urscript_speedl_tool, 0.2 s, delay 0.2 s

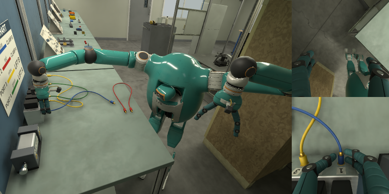R -457 570 677, -2 100 0, 43 1 -90, 19, tips 0 -18 145, 12 17 146, -12 18 147. L 324 386 469, 0 100 0, -90 0 44, 126, tips 0 75 145, 12 -74 147, -12 -74 147. Base. Camera 629, 7 53 84, 99 -12 0

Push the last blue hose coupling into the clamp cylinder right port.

speedl(in_tool([0.165, 0.000, -0.065, -0.02, 0.01, -0.84]), a=5) # right
rq_move(201) # right
set_thumb([0.000, 0.000, 0.000]) # right
set_index([0.000, 0.000, 0.000]) # right
set_middle([0.000, 0.000, 0.000]) # right
speedl(in_tool([0.000, 0.000, 0.000, 0.00, 0.00, 0.00]), a=5) # left
rq_move(0) # left
set_thumb([0.000, 0.000, 0.000]) # left
set_index([0.000, 0.000, 0.000]) # left
set_middle([0.000, 0.000, 0.000]) # left
set_base([0.000, 0.000, 0.00])
